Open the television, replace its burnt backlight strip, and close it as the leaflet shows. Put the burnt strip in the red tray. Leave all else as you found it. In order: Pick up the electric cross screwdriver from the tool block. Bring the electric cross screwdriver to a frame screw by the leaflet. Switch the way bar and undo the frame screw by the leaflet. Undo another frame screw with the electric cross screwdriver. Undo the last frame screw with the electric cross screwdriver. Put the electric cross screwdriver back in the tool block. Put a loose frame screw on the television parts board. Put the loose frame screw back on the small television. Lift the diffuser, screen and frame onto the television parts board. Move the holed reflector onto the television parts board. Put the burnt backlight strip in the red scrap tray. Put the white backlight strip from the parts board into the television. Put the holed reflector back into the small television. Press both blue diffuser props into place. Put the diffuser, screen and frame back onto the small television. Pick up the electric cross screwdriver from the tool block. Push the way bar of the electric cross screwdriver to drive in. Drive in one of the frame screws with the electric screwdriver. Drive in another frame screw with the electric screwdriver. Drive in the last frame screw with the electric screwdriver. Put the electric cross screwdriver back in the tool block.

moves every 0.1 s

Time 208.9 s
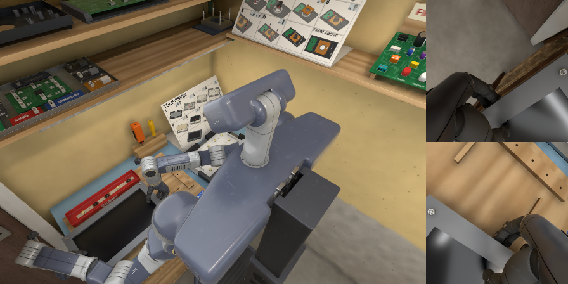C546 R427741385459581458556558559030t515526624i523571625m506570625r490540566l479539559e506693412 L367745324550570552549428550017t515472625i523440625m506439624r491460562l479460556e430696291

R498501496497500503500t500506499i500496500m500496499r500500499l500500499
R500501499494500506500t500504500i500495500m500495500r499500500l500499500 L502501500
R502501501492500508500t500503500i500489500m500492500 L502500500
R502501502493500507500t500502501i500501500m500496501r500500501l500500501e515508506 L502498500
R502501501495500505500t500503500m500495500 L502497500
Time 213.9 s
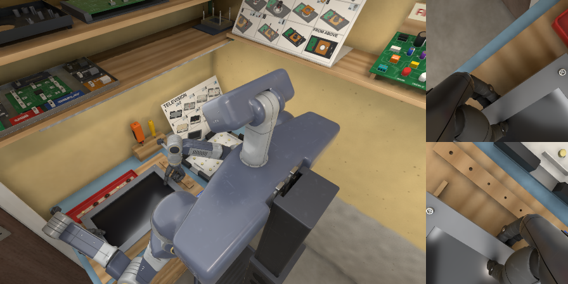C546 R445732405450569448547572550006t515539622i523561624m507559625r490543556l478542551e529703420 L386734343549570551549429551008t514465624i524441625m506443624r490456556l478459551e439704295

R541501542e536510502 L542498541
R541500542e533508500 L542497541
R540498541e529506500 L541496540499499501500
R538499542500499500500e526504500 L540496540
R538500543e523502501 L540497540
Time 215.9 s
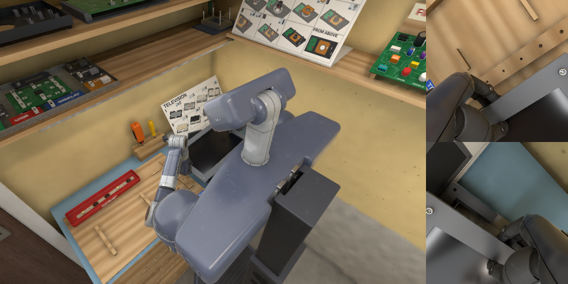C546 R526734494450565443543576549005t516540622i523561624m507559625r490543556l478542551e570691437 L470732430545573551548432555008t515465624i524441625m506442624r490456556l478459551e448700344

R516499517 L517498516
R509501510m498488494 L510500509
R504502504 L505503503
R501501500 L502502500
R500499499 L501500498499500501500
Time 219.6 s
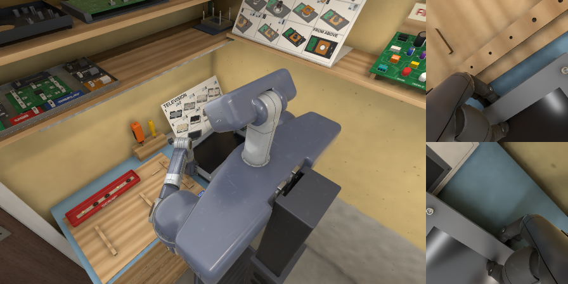C546 R532740498454568443547573549006t516538622i523560624m507558624r490543556l478542551e569688440 L475740434549571551545429555008t515466624i523442624m507444623r490456556l478459551e452699347

hold
Li498513495m499507496
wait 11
R499497498 L500500498
R499494498501500498500 L500498498499500500500
R499492498 L500498498499500499500
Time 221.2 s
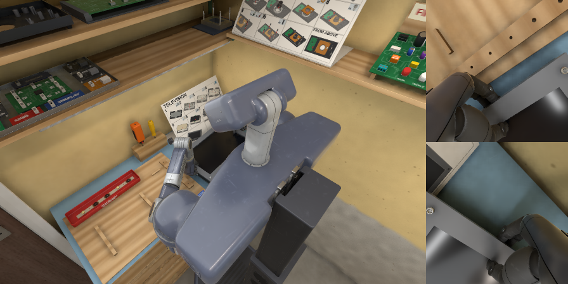C546 R531739498455569443548572549006t516539622i523560624m507559624r490543556l478542551e569688440 L475740434549571551544429555008t515466624i523442624m506443624r490456556l478459551e451699348

R499491498501500498500 L500498498499500499500
L499498498
R499496498
R499497498 L498499498
R498497498 L498499498500500500500
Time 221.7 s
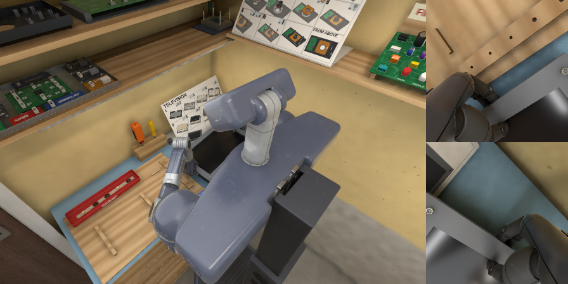C546 R531737498456569443549572550005t516539622i523560624m507559624r490543556l478542551e569688440 L475740434550570551543429555008t515466624i523442624m506443624r490456556l478459551e451699347

R498498498501500499500 L497500498
R498498498
hold
Rt502514495i499489496m499487494 Lt503480493i498513495m499508496
hold
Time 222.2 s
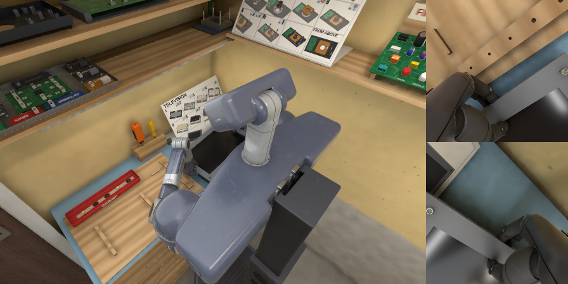C546 R531737498456570443549571550004t516540622i523560624m507559624r490543556l478542551e569688440 L474740434551569551542428555006t514465623i523443624m506444624r490456556l478458551e451700347

L499500497499500502500
hold
R499498498
hold
R499498498502499500500 L499499498
R500498499502499501500 L500499498500500502500
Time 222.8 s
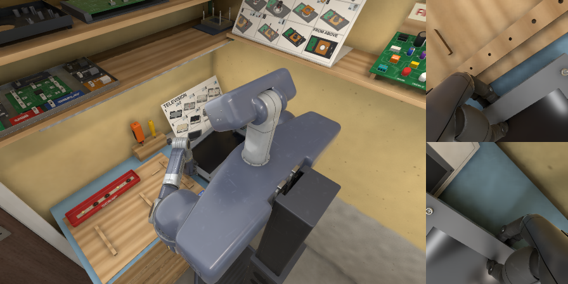C546 R531737498456570444549571550005t516540622i524560624m507559625r490543556l478542551e569688440 L474740434550569551543428555007t514466624i522443624m506443624r490456556l478458551e451700347

R500498499502500502500 L500499498501500503500
R500499499
R500498498502500501500 L500498497500501502500
R500498498 L500498497500501503500
hold
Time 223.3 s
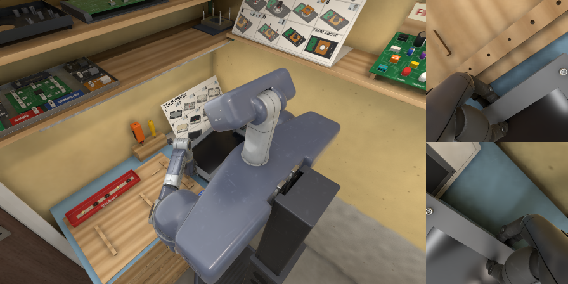C546 R531738499454569445547572551005t516539623i524560624m507559625r490543556l478542551e570689439 L474740434549570553545428553008t514465624i523442625m506443624r490456556l478458551e451700346

R500498498
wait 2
R501498498 L501498497499500501500
hold
R501498498501500500500 L501498497
R502499498 L501498497
Lm500510494
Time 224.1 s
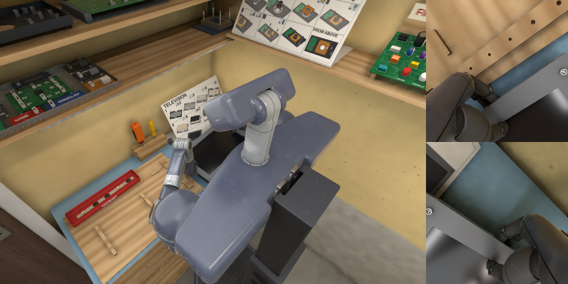C546 R531738498453569445547572551005t516539623i524560624m507559625r490543556l478542551e570689439 L474740434548570553545428553007t514465624i523442625m506443624r490456556l478458551e452700346

hold
R501497498
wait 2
R501498498
R501499498t503516494i498489497 L501499498
R501500498500500500500 L500499498498500502500
R501500498
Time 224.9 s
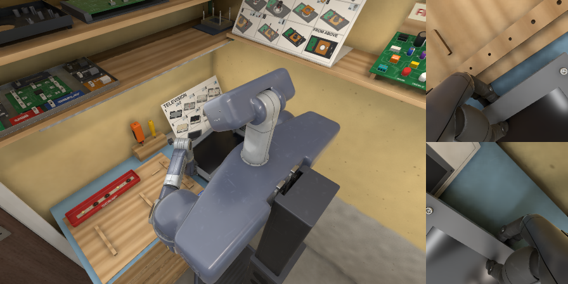C546 R531739498453569444546573551005t517539623i524561625m507559625r490543556l478542551e570689439 L474740434548570552546429554007t515465624i523442625m507443624r490456556l478458551e452700347

R500500498 L500499498
R500501499t502516494i498489497m498486493 L500499498499500501500
R500500499500500499500 L500500498498500500500
R500500499
R500500498500500498500 L500500498
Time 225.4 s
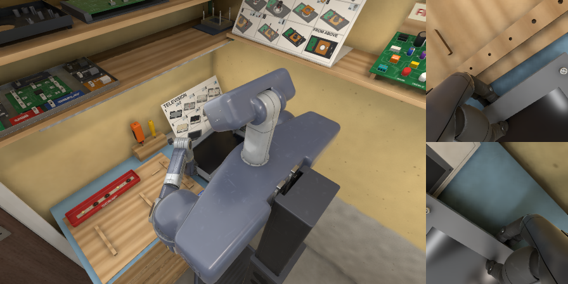C546 R531740498453568443547573550005t517539623i524560625m507558625r490543556l478542551e569689439 L475741434548571551545430555007t515464624i523442624m507443624r490456556l478458551e452700347

R500500498 L500501498498500500500
R500499498500500499500 L500501498
R500500498500500499500 L500501498
hold
hold
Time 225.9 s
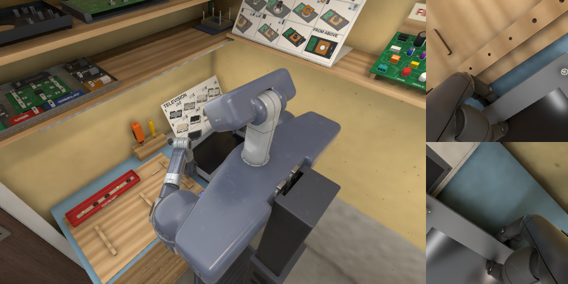C546 R531741498454568443548573549006t517539623i524561625m507558625r490543556l478542551e568688440 L474741434549571551544430556007t515465624i523442625m507443624r490456556l478458551e452699348

R500497498 L500500498
R500495499 L500499498500500501500
R500494499502499500500e504497501 L500498498
R500493498503499500500 L500497498501500502500
R500493498503500500500i497487495m499487492
R500494498 Lt503480493m498511494
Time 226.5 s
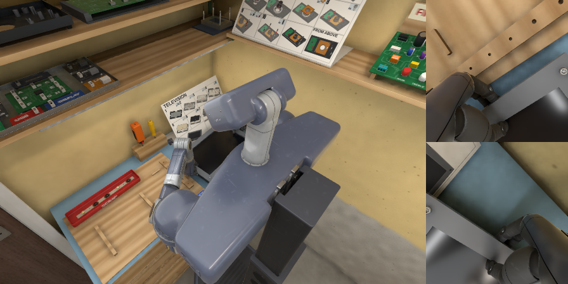C546 R531739498454569444547572550006t517539623i524561626m507558625r490543556l478542551e570688439 L474741434548571552545429555007t515465624i523442625m507443624r490456556l478458551e452700347

L500498498500501501500
hold
hold
R501497498
hold
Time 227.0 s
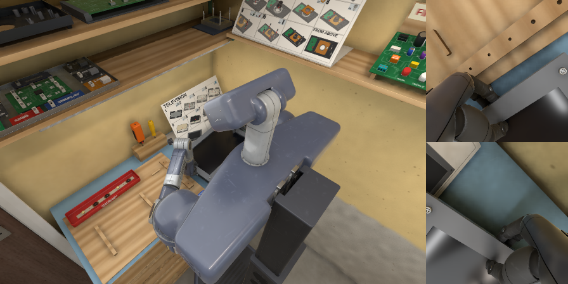C546 R531739498454569444547572551005t517539623i524561625m507559625r490543556l478542551e570688439 L474741434549570552545429554007t514465624i522442625m505443624r490456556l478458551e452700347

hold
R500499499 L500498498499500501500
R501500499501500500500 L501498498499500502500
R501500498
R501501498500500500500
L500499497498500501500
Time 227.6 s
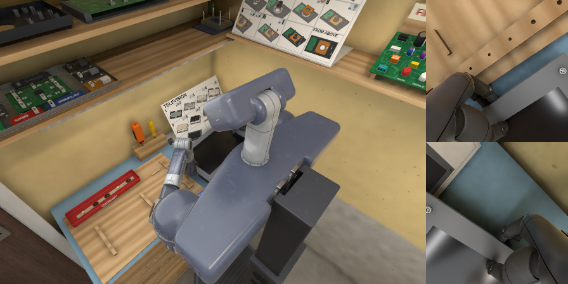C546 R531740498453568444546573550005t517539623i524561625m507559625r490543556l478542551e570689439 L474741434548571552546429554007t514465624i522442625m505443624r490456556l478458551e452700347

R500500498500500499500 L500500497498500500500
R500500498500500498500t501517493m498486492
L501500498498501500500
R500499498500500498500 L501501498
R500500499 L501501498498500500500
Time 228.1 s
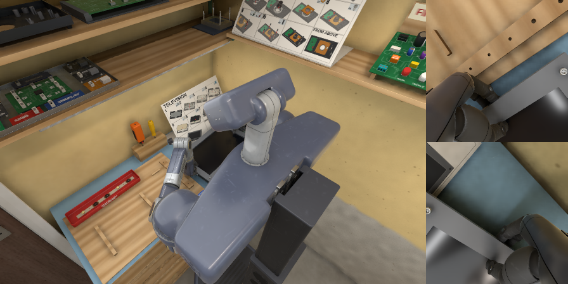C546 R531741498454568442547573549005t517539623i524561625m507559625r490543556l478542551e569688440 L474741434549571551545430555007t514465624i522442625m505443624r490456556l478458551e452699348

hold
hold
R501501498500500500500t501513495i499490497m499489494 L502500498500500500500t502485495i499511496m500509495
R502501499t500504498i500497499m499496498 L502498499t501495499i500504499m500503499
Rt500499500i500501500m500501500 Lt500501500i500499500m500499500
